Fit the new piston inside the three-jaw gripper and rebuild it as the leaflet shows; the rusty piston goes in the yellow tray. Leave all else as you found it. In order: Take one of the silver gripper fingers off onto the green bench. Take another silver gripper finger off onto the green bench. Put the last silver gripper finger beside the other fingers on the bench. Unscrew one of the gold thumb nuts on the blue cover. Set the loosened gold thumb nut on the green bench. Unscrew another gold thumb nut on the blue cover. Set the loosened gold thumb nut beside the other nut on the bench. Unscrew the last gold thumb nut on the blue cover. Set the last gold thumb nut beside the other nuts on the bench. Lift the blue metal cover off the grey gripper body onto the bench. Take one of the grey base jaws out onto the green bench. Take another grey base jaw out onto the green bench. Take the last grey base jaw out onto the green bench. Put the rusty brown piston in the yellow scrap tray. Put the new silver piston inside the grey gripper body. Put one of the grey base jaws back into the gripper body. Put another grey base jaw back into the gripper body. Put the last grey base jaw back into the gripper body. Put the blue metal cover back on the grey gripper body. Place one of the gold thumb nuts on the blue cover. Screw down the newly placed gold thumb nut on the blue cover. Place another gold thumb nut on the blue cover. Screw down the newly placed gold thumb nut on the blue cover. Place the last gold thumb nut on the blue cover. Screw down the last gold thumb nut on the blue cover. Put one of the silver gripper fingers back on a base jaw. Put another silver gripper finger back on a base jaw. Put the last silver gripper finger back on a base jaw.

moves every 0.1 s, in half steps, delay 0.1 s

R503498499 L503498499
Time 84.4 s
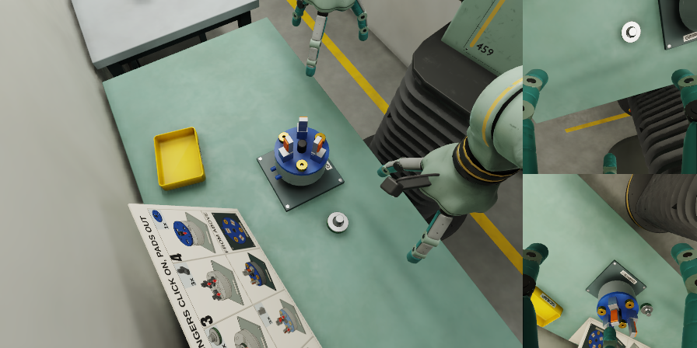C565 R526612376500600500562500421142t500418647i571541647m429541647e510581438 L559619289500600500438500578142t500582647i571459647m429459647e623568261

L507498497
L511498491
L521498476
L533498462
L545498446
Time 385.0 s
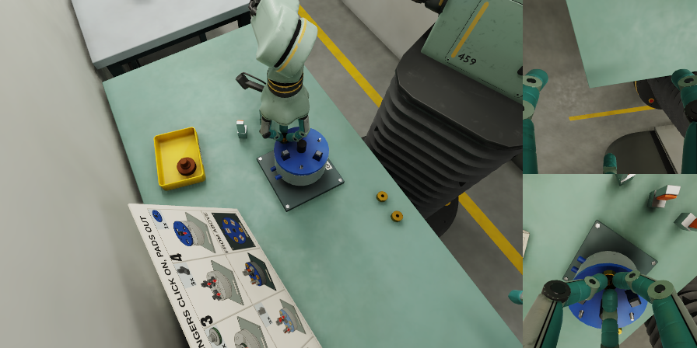C565 R505639339500600500591500541009t500488646i512506646m489507646e494569408 L599619242500600500427500568142t500582647i571459647m429459647e667570252

R499506502499658497500
R499506504499658497500
R499506504498660499500
R500506504500660500500
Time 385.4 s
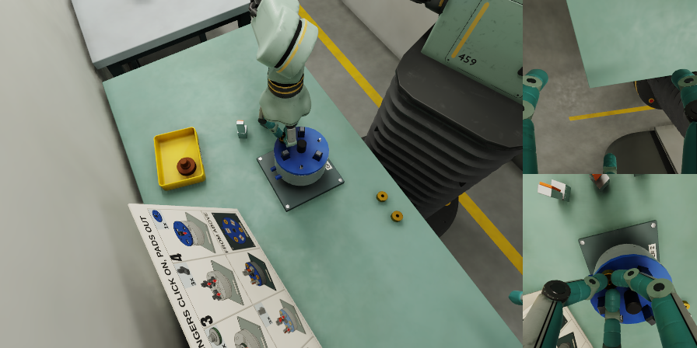C565 R506639339500600500588500452010t500489646i514501646m491511646e494572408 L599619241500600500427500568142t500582647i571459647m429459647e667570252

R500506504500660500500e495514496
R501506503501652498500
R499506502501612498500
hold
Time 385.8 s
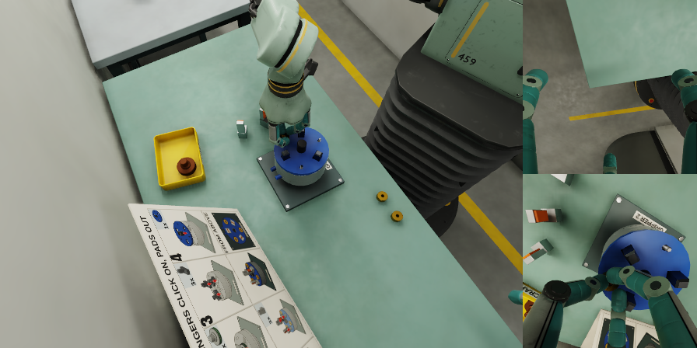C565 R506640339499600500533500406011t500490645i514496645m496516644e493573408 L599619242500600500427500568142t500582647i571459647m429459647e667570252

R499504502498530499500
hold
Rt500508496i482503493m503481494
Ri483503493
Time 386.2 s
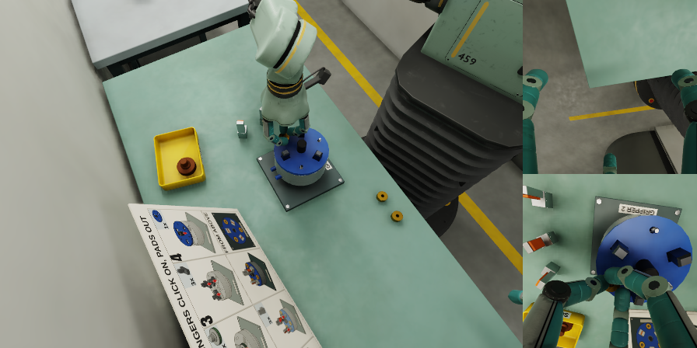C565 R505640339500600500506500400012t500491644i513494645m499517644e493574408 L599619242500600500427500568142t500582647i571459647m429459647e667570252

Rt500507497i485501494m503484495
R500500500t500503498i489504496m500486497
R500498500t500495501i498509500m492491501
R500496500t500490502i505513502m486494503
R500492500t500489502i506514502m484495503
R499482504t500490503i507512502m485497503
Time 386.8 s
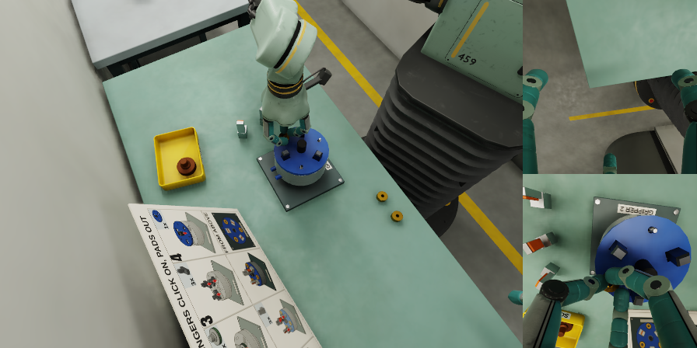C565 R506640339500600500506500400012t500487645i514499645m495515644e493574408 L599619241500600500427500568142t500582647i571459647m429459647e667570252

R503466503500498500500t500495501i503507501m491498501
R519450494500476500500t500495500i504505500m493501500
R540442485500446500500i503503500
R566454471500416500500
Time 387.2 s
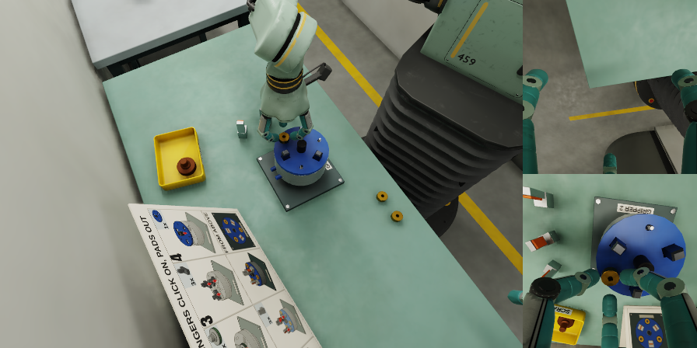C565 R506636339500600500508500400029t500477647i519511647m480511647e493572408 L598619242500600500427500568142t500582647i571459647m429459647e668570252

R587474462500394500500
R600496456500382500500
R605510454500376500500
R607520455500374500500
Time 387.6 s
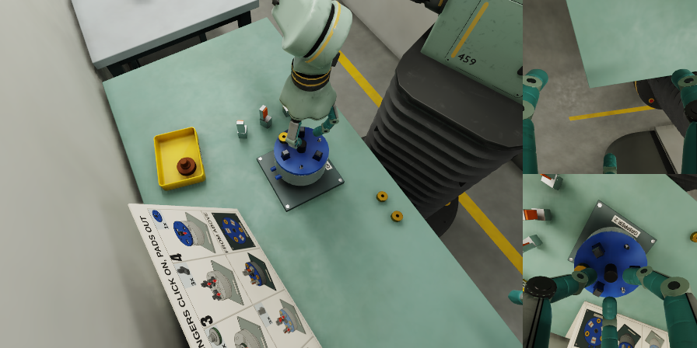C565 R517631333500600500555500416035t500475646i522513647m478513647e496567401 L599619242500600500427500568142t500582647i571459647m429459647e668570252

R606526457500374500500e526494409
R604532458500374500500
R602538457498376499500
R599544458498376499500
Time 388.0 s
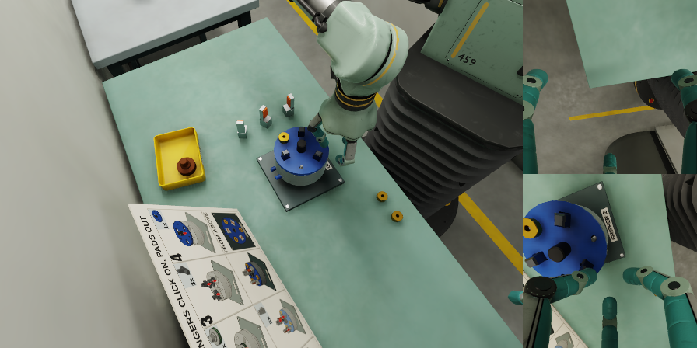C565 R533635326500600500595500470035t500475646i522513647m478513647e500566387 L599619241500600500427500568142t500582647i571459647m429459647e667570252

R596550459498376499500
R591558462500374500500
R586566464500374500500
R578576469500374500500
